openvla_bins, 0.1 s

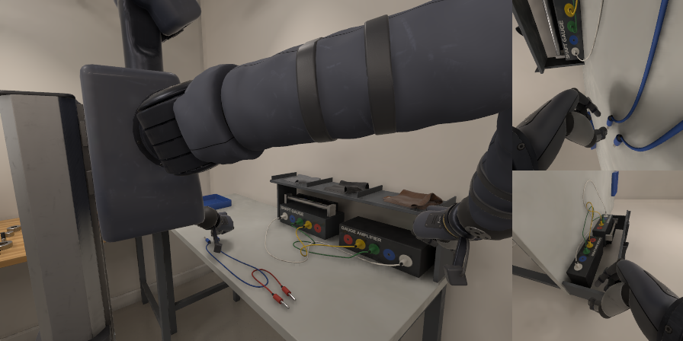R 426 171 547, 69 53 49, -51 -12 85, 12, tips 14 28 124, 15 66 125, 7 43 74, -10 40 66, -22 39 60. L -153 257 979, -42 52 74, -83 10 -55, 12, tips 14 -28 124, 15 -66 125, 7 -43 74, -10 -40 66, -21 -40 59. Base. Camera 432, -2 -99 -15

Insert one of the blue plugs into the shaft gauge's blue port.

128 128 128 128 128 128 33 128 128 128 128 128 128 128 128 128 128 128 128 128 128 128 128 131 129 128 128 128 32 128 128 128 128 128 128 128 128 128 128 128 128 128 128 128 128 128 128
